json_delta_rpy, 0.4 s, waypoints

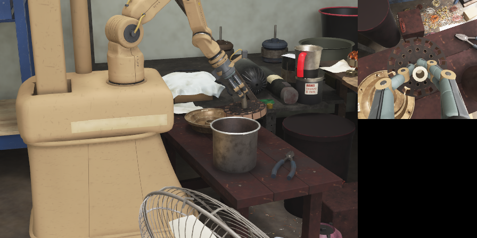R 447 93 582, 58 -10 -81, -14 -99 3, 5, tips 0 -10 121, 10 6 122, -10 12 123. Camera -96 -1667 1132, 17 93 -33, 98 -19 -2

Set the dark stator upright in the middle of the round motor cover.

{"arm": {"position": {"x": -63.3, "y": 93.8, "z": 0.2}, "rotation": {"roll": 0.2, "pitch": 4.8, "yaw": 1.4}, "grip": 0.00, "thumb": {"thumb_x": 0.0, "thumb_y": 27.7, "thumb_z": -18.2}, "index": {"index_x": 0.0, "index_y": -19.9, "index_z": -12.0}, "middle": {"middle_x": 0.0, "middle_y": -27.4, "middle_z": -15.5}}}
